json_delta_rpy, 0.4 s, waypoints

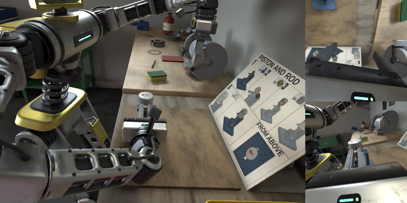R 347 -105 142, -22 98 0, 98 22 0, 10. L 479 141 254, 0 0 -100, 0 100 0, 110. Base. Camera 446 -571 471, -14 83 -53, 98 21 7

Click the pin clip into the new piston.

{"right": {"position": {"x": -1.2, "y": 4.1, "z": 0.0}, "grip": 0.00}, "base": {"forward": -0.3, "left": 0.0, "turn_left": 0.0}}
